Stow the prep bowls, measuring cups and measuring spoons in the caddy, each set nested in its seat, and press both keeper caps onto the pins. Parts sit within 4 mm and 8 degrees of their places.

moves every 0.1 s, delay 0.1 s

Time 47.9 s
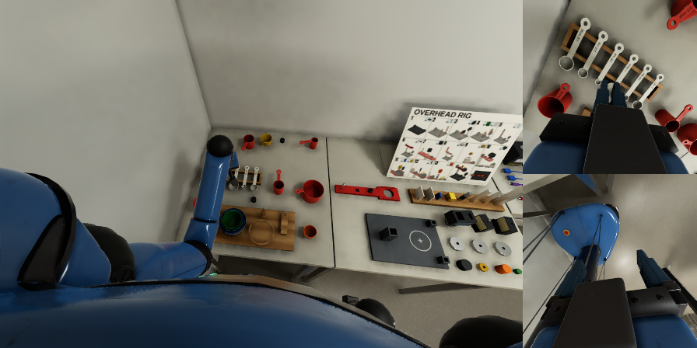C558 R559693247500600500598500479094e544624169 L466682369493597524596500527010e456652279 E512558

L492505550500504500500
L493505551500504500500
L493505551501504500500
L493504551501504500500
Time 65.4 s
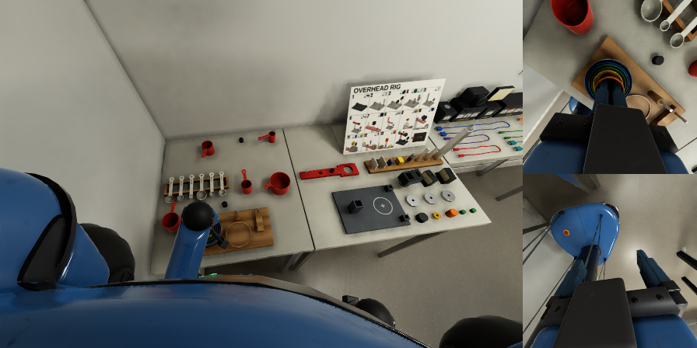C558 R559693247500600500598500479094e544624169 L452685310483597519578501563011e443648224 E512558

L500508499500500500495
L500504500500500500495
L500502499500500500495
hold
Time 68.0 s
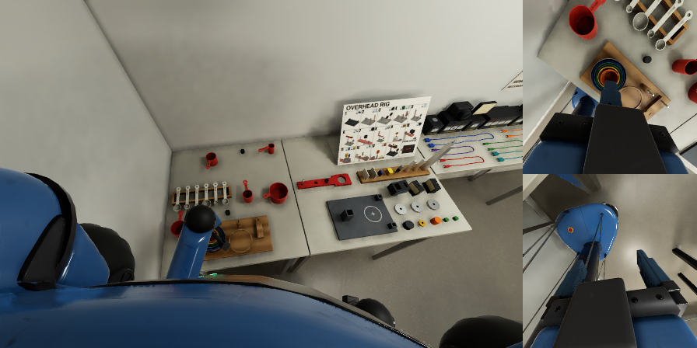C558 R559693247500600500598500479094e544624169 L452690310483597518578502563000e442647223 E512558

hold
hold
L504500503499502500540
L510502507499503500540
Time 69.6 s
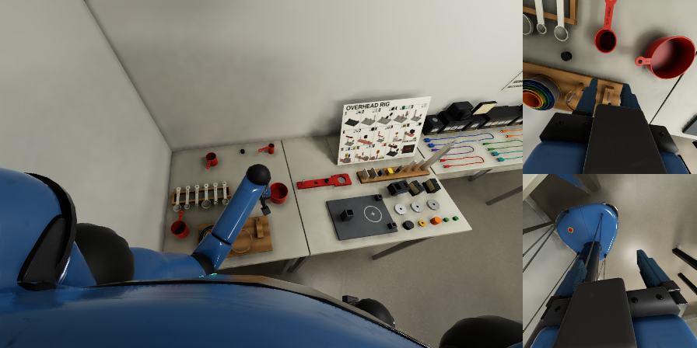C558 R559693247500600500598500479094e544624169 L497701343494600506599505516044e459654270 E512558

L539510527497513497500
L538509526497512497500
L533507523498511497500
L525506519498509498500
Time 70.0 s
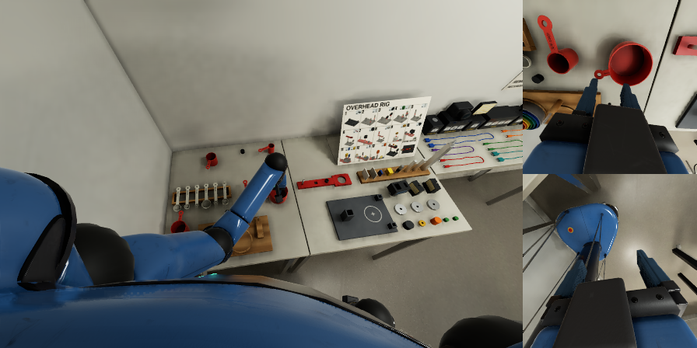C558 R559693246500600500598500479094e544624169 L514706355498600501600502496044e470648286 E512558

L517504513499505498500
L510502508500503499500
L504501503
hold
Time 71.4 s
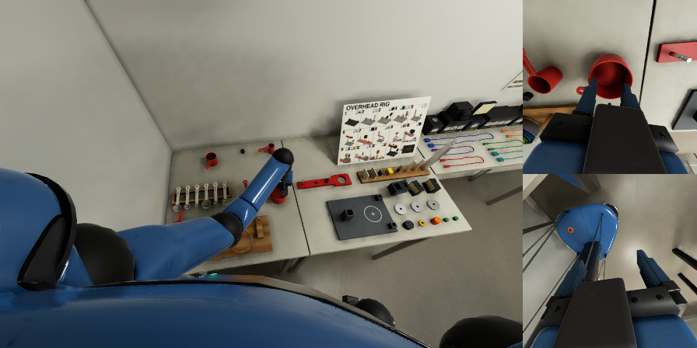C558 R559693247500600500598500479094e544624169 L520711362500600500599500489044e476643296 E512558

L501516501
L500509499500500500524
L500504499
L500501500
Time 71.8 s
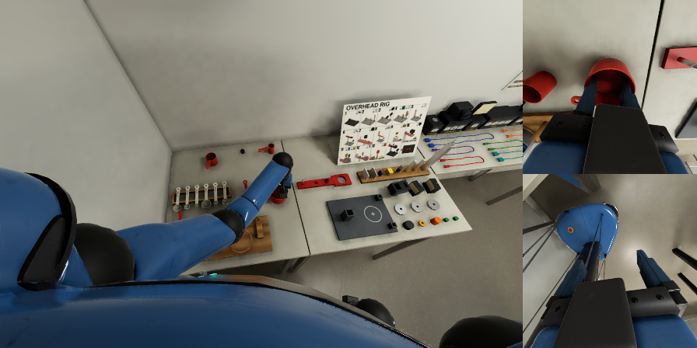C558 R559693246500600500598500479094e544624169 L520717362500600499599500490044e477642297 E512558

hold
L499501500
hold
hold
hold
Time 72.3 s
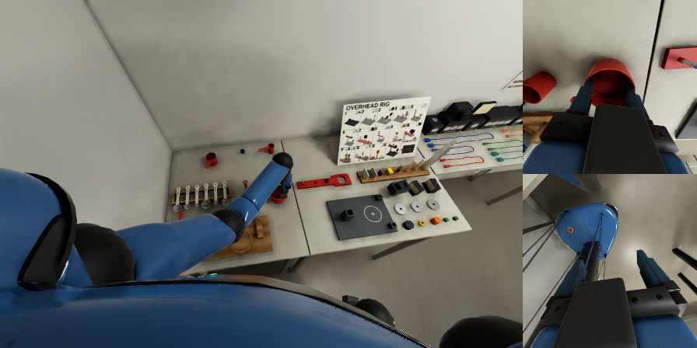C558 R559693247500600500598500479094e544624169 L520717362500600499599500490056e477642297 E512558

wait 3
L500496501
L499490501
L499480500
L499472497500502500500
L497464494500506500500
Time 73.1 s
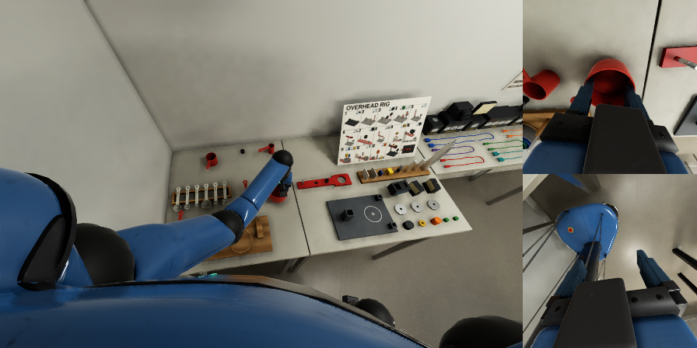C558 R559693246500600500598500479094e544624169 L520713362500600499599500490056e477642296 E512558

L494460491500509500500
L490464487500513500500
L488472484500516500500
L487481482500517500500
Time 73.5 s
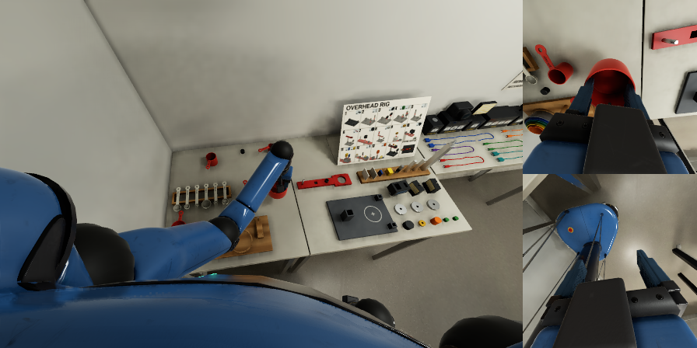C558 R559693247500600500598500479094e544624169 L517696359501600500597499476057e474645292 E512558

L486487482499517501500
L486491482499517501500
L486493482500518500500
L486495482500518500500
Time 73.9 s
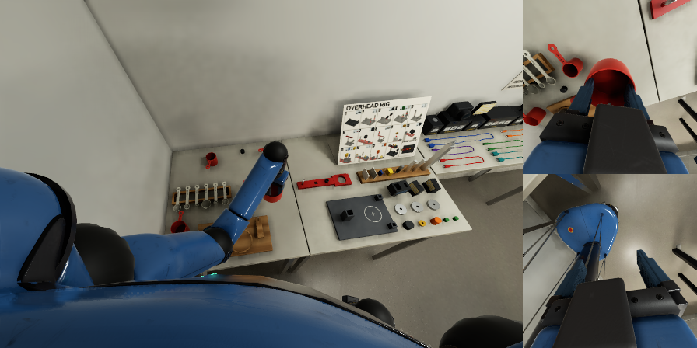C558 R559693247500600500598500479094e544624169 L511690351500600500588500452057e469649285 E512558

L486496482500517500500
L486498482500517500500
L487500482500518500500
L487501482501518500500
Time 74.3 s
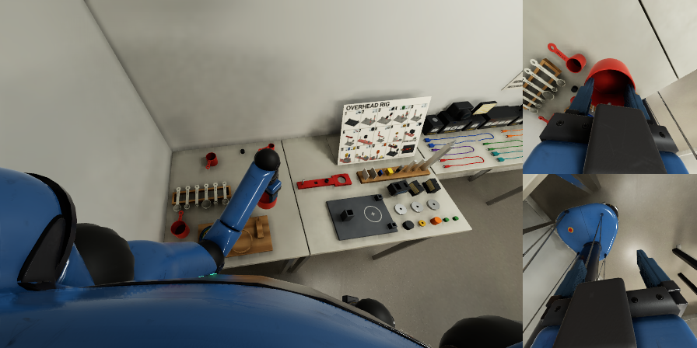C558 R559693247500600500598500479094e544624169 L505688343501600500571500430057e464652277 E512558

L487501483502517500500
L487501483501517500500
L487500482501517500500
L487501482501517500500
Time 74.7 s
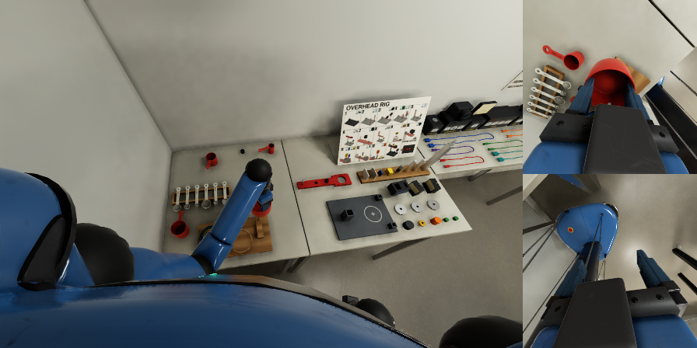C558 R559693247500600500598500479094e544624169 L499688335501600502549501413057e458654269 E512558

L487501482501518500500
L487500482501518500500
L486500482500517501500
L485500482500517501500
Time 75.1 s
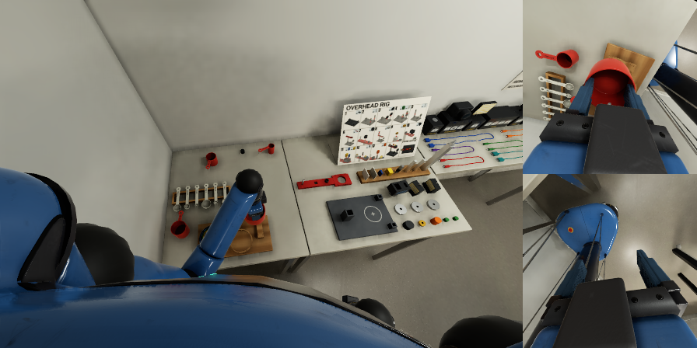C558 R559693246500600500598500479094e544624169 L493689327502600503523503403057e453655260 E512558

L485500482500517501500
L486500482499518501500
L487501483499518501500
L488501483499517501500
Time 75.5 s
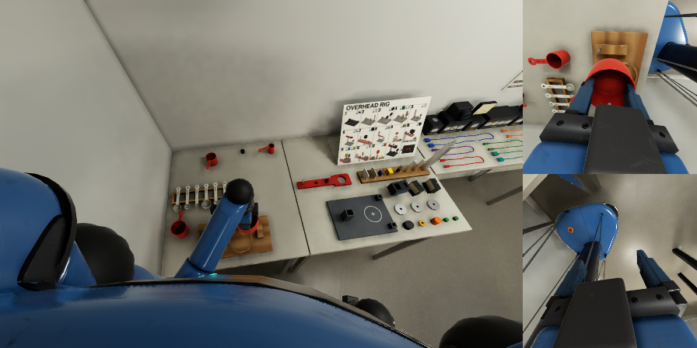C558 R559693247500600500598500479094e544624169 L487689319502600502496502400057e448654251 E512558

L488501482499516502500
L490502484499514501500
L492503487499512501500
L494503492499508501500
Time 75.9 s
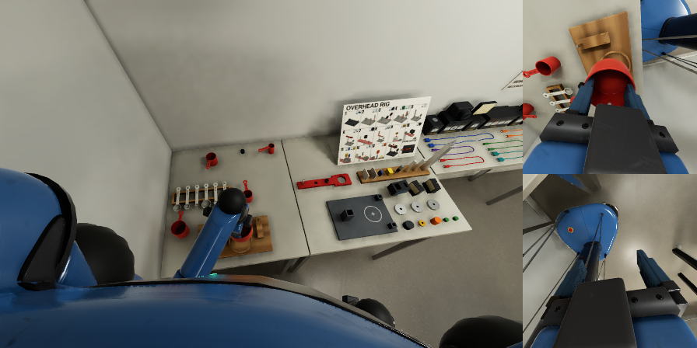C558 R559693247500600500598500479094e544624169 L482690311501600501471501404057e443653244 E512558

L497503496499504500500
L499502498500502500500
hold
hold
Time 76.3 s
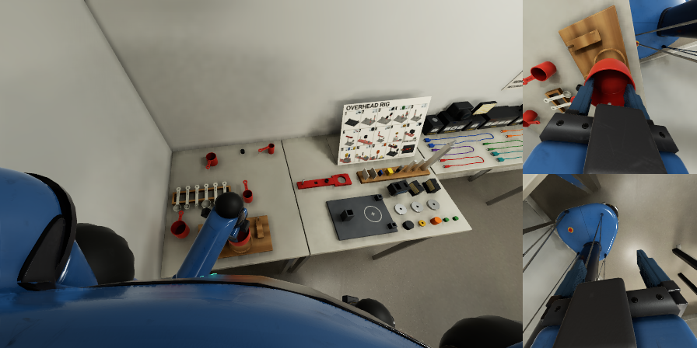C558 R559693247500600500598500479094e544624169 L480691309500600500463500407057e442653241 E512558

hold
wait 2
L500506500
L499513500
L499521500499500500500
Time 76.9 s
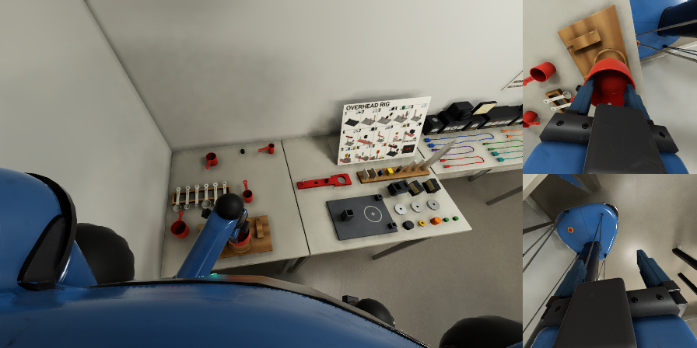C558 R559693246500600500598500479094e544624169 L480693309500600500463500407057e442653241 E512558

L499526502
L499524502
L500519500
L500514500
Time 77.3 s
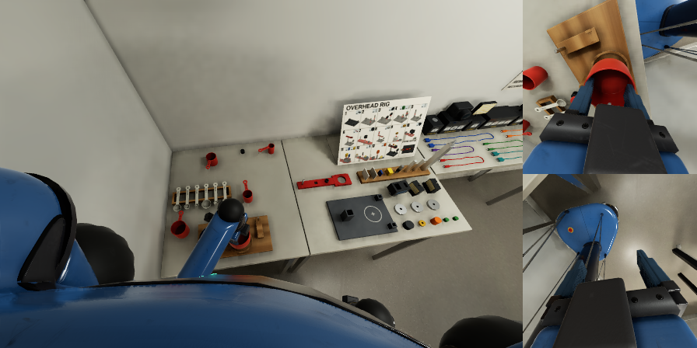C558 R559693247500600500598500479094e544624169 L480703309500600499463499407057e442652240 E512558

L500509500
hold
hold
hold
L500500500
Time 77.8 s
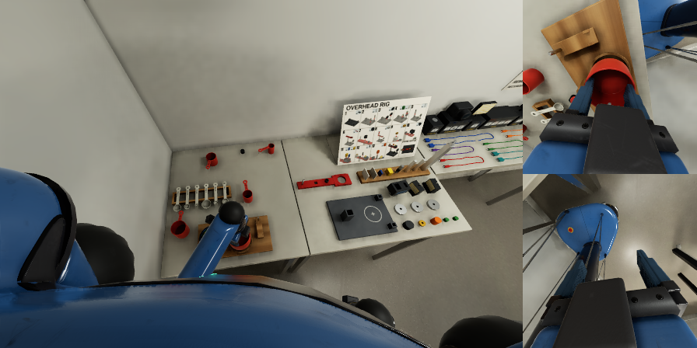C558 R559693246500600500598500479094e544624169 L480707309500600499463499407057e441652239 E512558

hold
L500500500500501501500
hold
L500499500500500500500
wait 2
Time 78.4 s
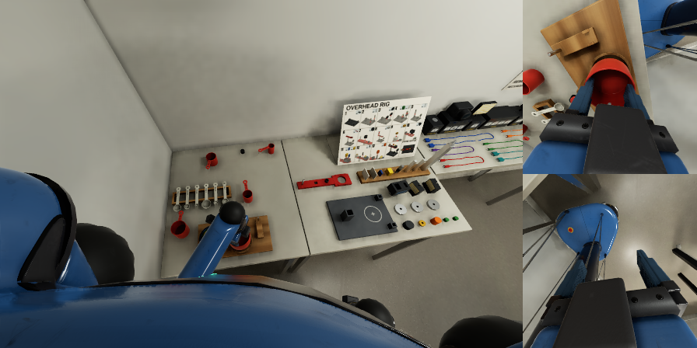C558 R559693247500600500598500479094e544624169 L480707309499600499463499407057e441652240 E512558

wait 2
L500504500
L500508500
L500510500
L500511500
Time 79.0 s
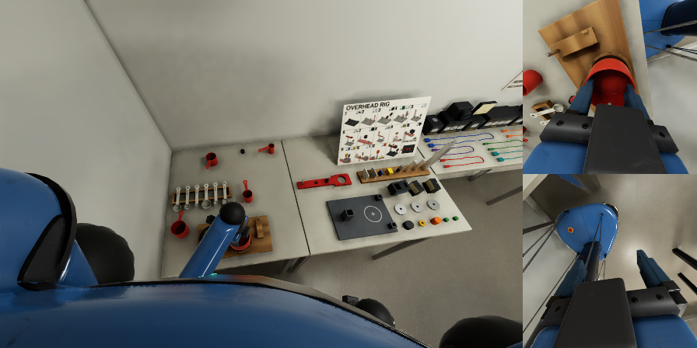C558 R559693247500600500598500479094e544624169 L480709309499600499463499407057e441652239 E512558

L500508500
L501504500500500500490
L501502500
L500502500
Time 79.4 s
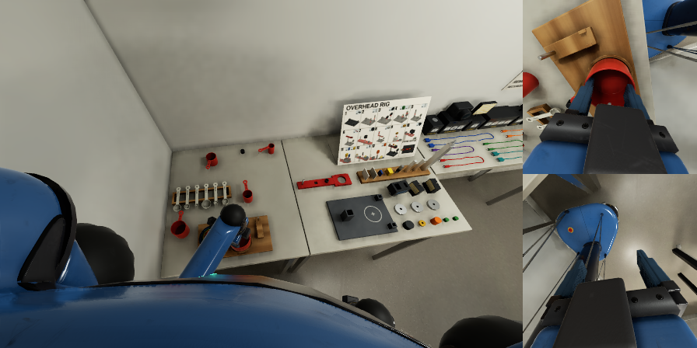C558 R559693247500600500598500479094e544624169 L480712309499600499463499407057e441652240 E512558

hold
hold
hold
hold
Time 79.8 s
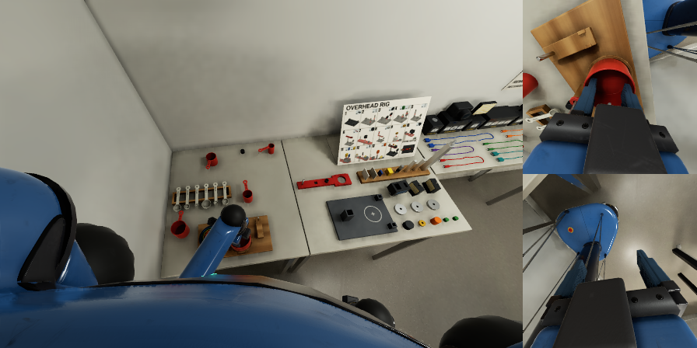C558 R559693247500600500598500479094e544624169 L480713309499600499463499407047e441652240 E512558

L500494500
L500486500500499500500
L498477502500497500500
L495471506500494500472
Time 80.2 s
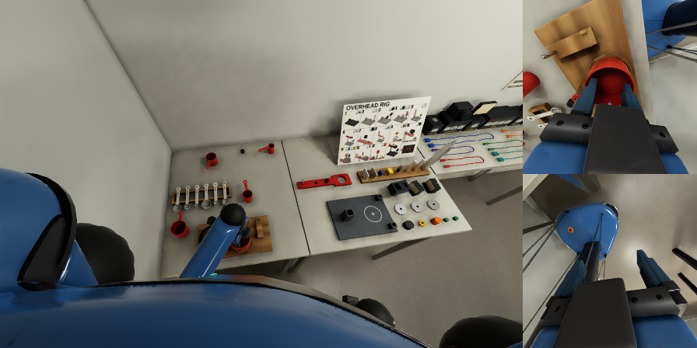C558 R559693246500600500598500479094e544624169 L480710309499600499463499407047e441652240 E512558

L490473510500489500500
L484479512500484500500
L481486513500482500500
L480491513500482501500
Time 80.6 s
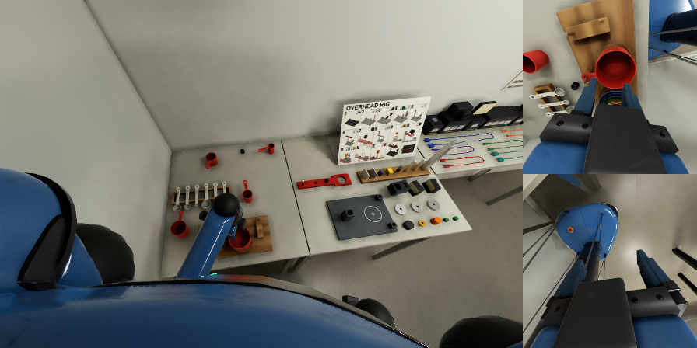C558 R559693247500600500598500479094e544624169 L475699313500600500479499402042e444653241 E512558

L480493511500482501500
L479495510500481500500
L478497509500481500500
L477499509500481501500
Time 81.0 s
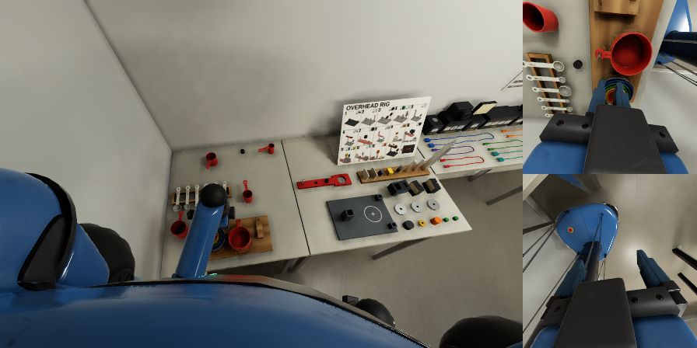C558 R559693247500600500598500479094e544624169 L466695318500600499508499400019e448653242 E512558

L477500508500482501500
L476500507500482500500
L476499506500481500500
L476499505500481501500
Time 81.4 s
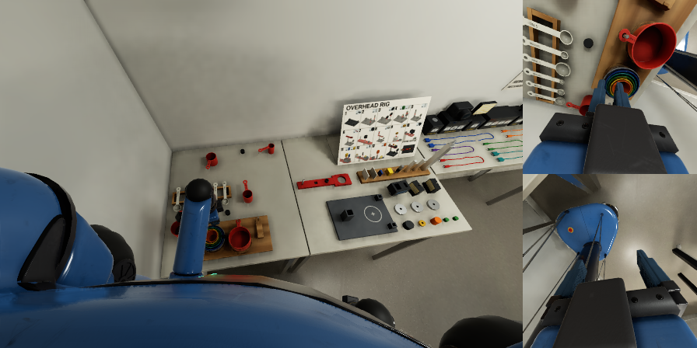C558 R559693247500600500598500479094e544624169 L456695321500600499536499407019e451654244 E512558

L475500504500482501500
L475500503501482501500
L475500502501482501500
L474500501500482500500
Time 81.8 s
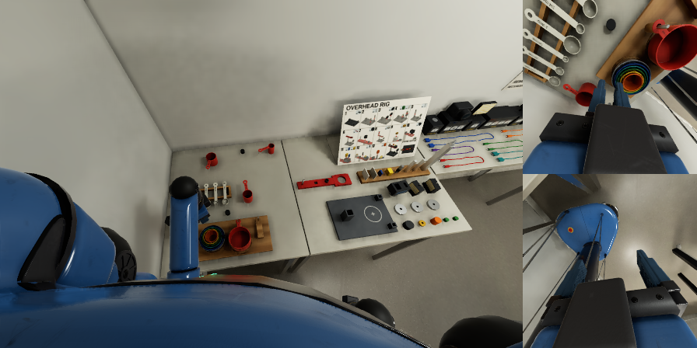C558 R559693246500600500598500479094e544624169 L445695323500600500561499421019e453654246 E512558

L473501500500481500500
L473502499500481501500
L473504498500482501500
L473506497500482500500
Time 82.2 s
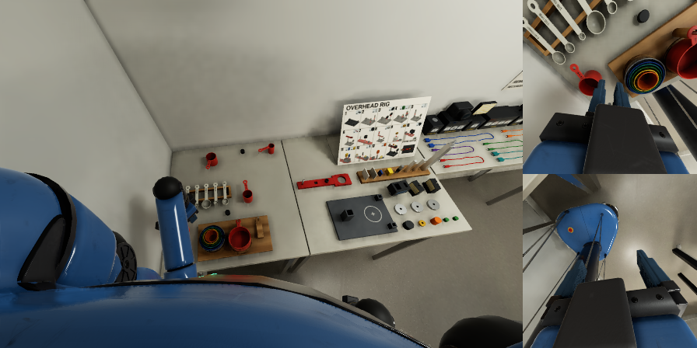C558 R559693247500600500598500479094e544624169 L433696323500600500581500442019e454654248 E512558

L473508495500482500500
L474511494500482501500
L478515495500485501500
L484518496500488500500
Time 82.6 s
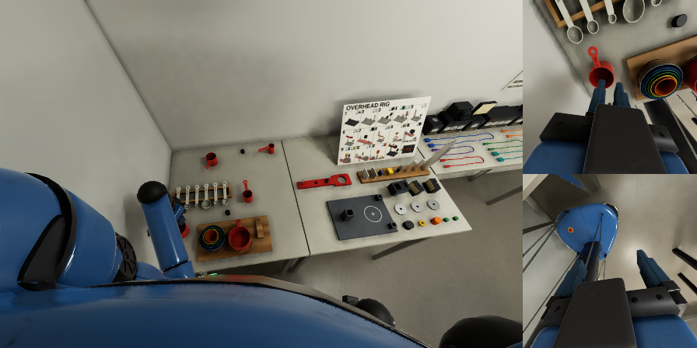C558 R559693247500600500598500479094e544624169 L421700321501600500594499467019e455654250 E512558

L491516497500493500500
L496512498500497501500
L499507498
hold
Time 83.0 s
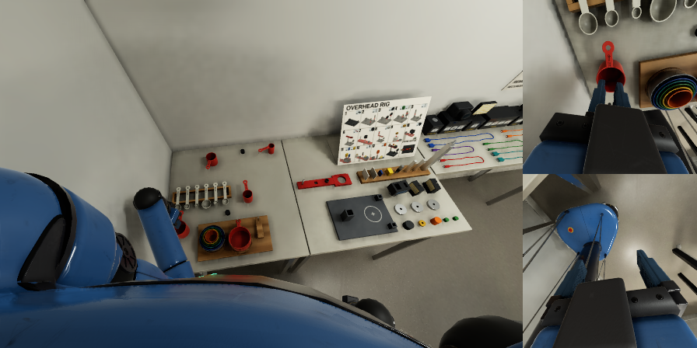C558 R559693246500600500598500479094e544624169 L416707320500600500598500479019e456654251 E512558

L501500500500500500500
hold
hold
hold
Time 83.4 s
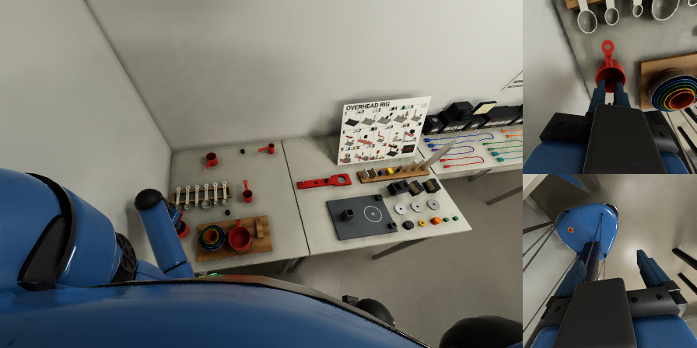C558 R559693247500600500598500479094e544624169 L416707319500600500598500479019e456654250 E512558

hold
L501505500
L502511500
L501517500
L500521500
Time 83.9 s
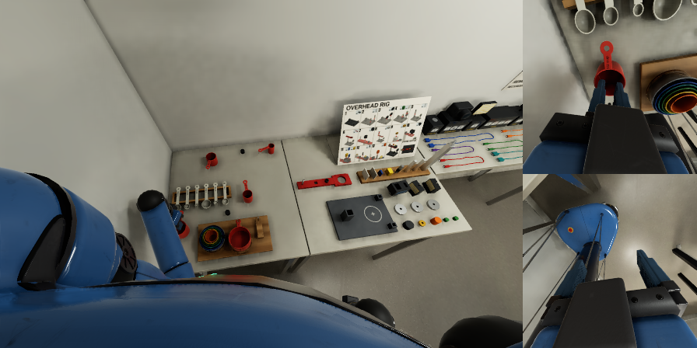C558 R559693247500600500598500479094e544624169 L417711320500600500598500479019e456654250 E512558

L500516500
L500509500500500500524
L500504500
L500502500
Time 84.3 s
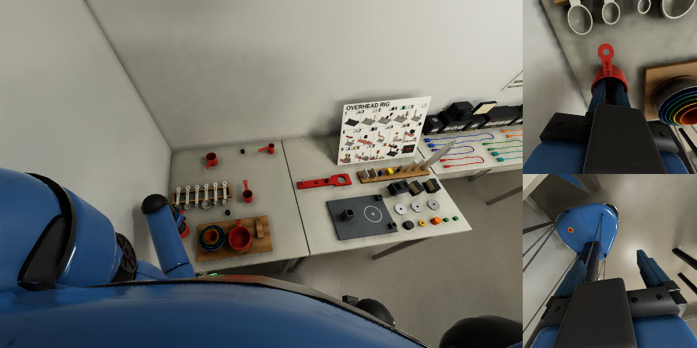C558 R559693246500600500598500479094e544624169 L417717320500600500598500479019e456654250 E512558

L500501500
hold
hold
hold
hold
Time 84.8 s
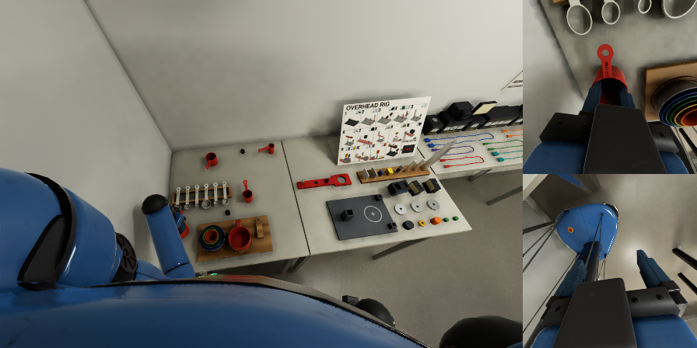C558 R559693247500600500598500479094e544624169 L417717320500600500598500479032e456654250 E512558

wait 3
L500496500
L500490500
L501480500
L503471501
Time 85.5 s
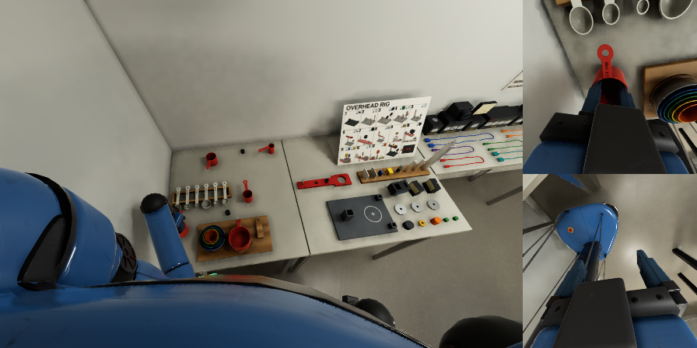C558 R559693246500600500598500479094e544624169 L417714319500600500598500479032e456654250 E512558

L507464503
L513459505
L525460506499499500500
L536465508500499500500
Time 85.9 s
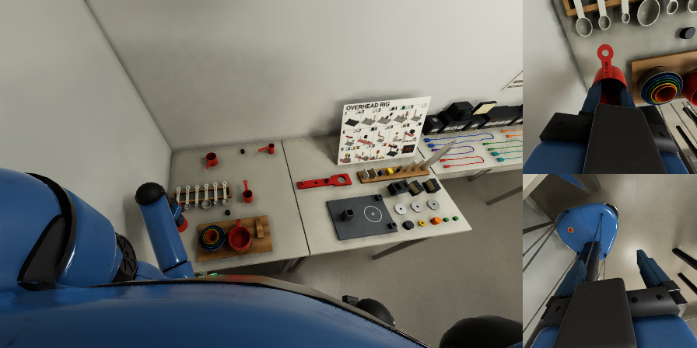C558 R559693247500600500598500479094e544624169 L421697321500600500598500479032e455654250 E512558

L543475508501498500500
L547485505502498500500
L549493500502498499500
L549498496501498498500
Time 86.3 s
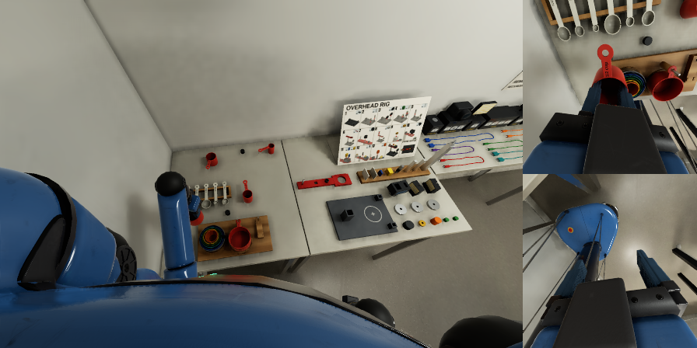C558 R559693246500600500598500479094e544624169 L441688324499600502598501482032e453654248 E512558

L549501491500498498500
L549502487499497499500
L549501482499497499500
L547501479499498499500
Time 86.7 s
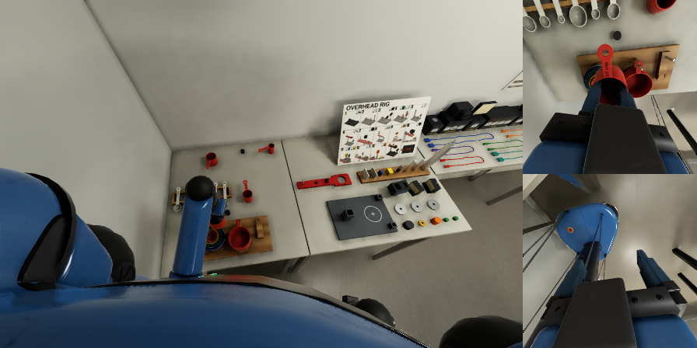C558 R559693247500600500598500479094e544624169 L462688319500600502599501486032e450654244 E512558

L540503478498498499500
L531505479
L519506485499499499500
L509506491
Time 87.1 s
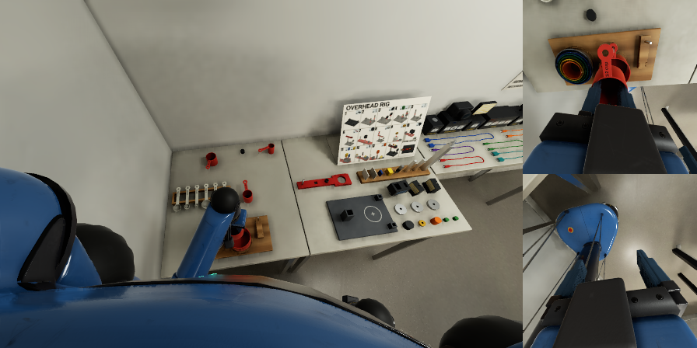C558 R559693247500600500598500479094e544624169 L478689310500600500599500488032e444653242 E512558

L504504496
hold
hold
hold
L500500499
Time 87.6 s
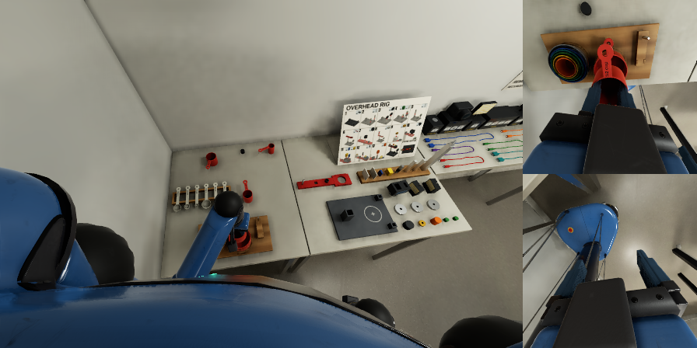C558 R559693246500600500598500479094e544624169 L480690309500600500599500489032e443653242 E512558

hold
L500500500
hold
hold
L501506500
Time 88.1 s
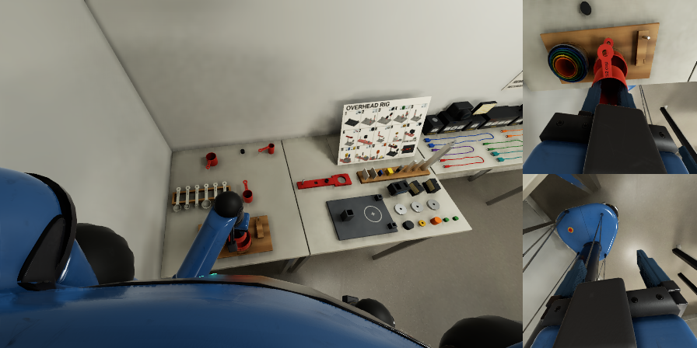C558 R559693247500600500598500479094e544624169 L480691309500600500599499488032e443653241 E512558

L501513500
L500522499
L499528498
L499525499
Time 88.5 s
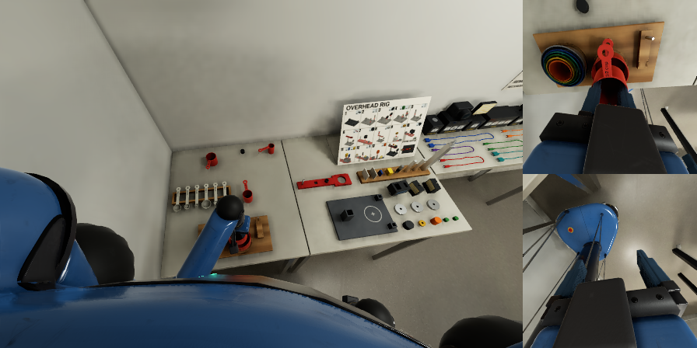C558 R559693246500600500598500479094e544624169 L480698309500600499599500488033e442652240 E512558

L500518500
L501513500
L501509500
L501505500
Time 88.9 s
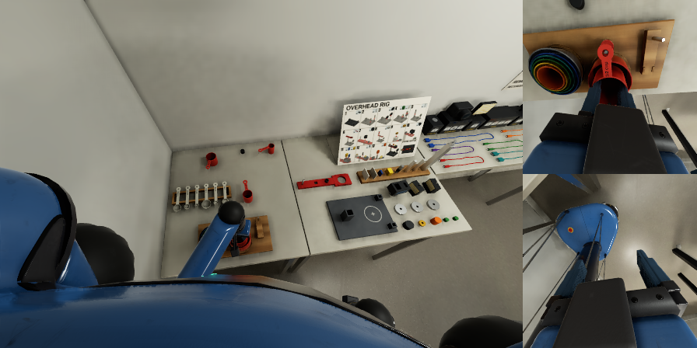C558 R559693247500600500598500479094e544624169 L480706309500600500599500488033e441652239 E512558

L500501500
hold
hold
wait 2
L500505501
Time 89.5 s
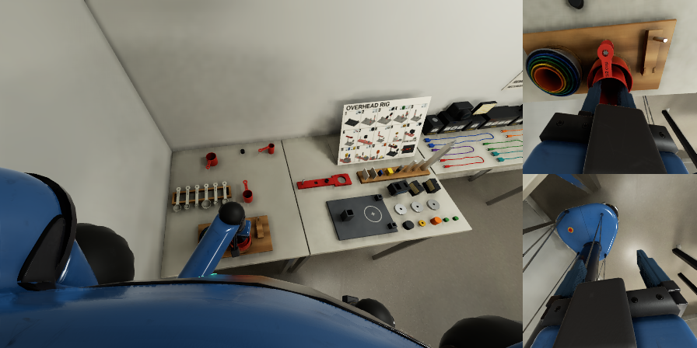C558 R559693247500600500598500479094e544624169 L480707309500600500599499488033e441652239 E512558

L500510501
L500510501
L500507500500499500490
L500504500500499500490
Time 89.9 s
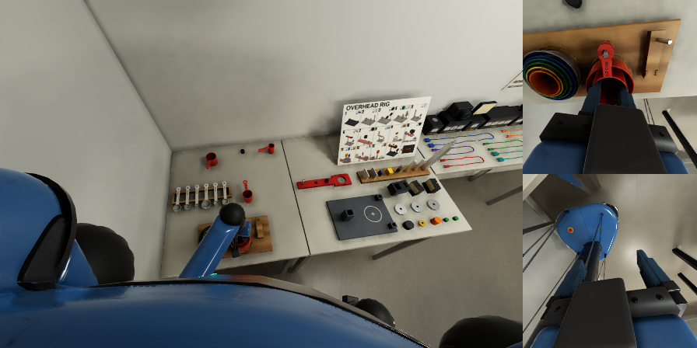C558 R559693247500600500598500479094e544624169 L480710309500600500599500488033e441652239 E512558

L500502499500500500490
hold
L500500500
hold
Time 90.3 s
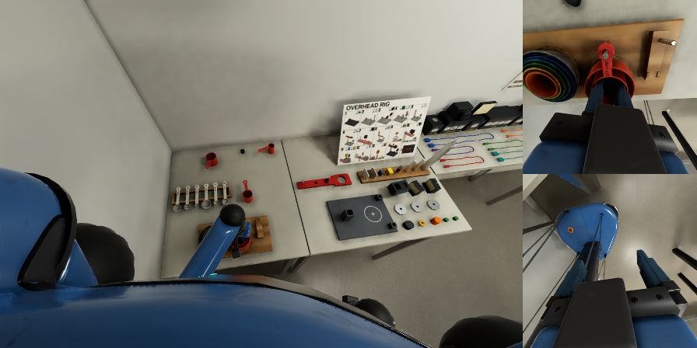C558 R559693247500600500598500479094e544624169 L480712309500600500599500489023e441652239 E512558

hold
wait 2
L501494500500500500503
L501487500
L498477502
